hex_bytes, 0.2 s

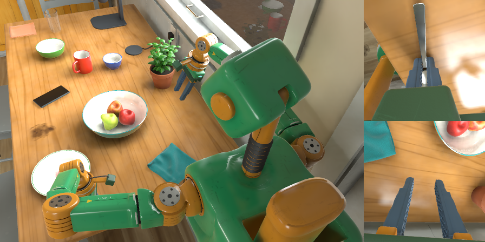R 15 693 819, -33 94 9, -47 -25 85, 33. L -230 903 474, 20 98 3, -20 1 98, 7. Camera 916, 2 72 70, 100 -3 0

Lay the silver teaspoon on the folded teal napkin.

8147F77F98008007FE9768067F27FE8008007FEFF5
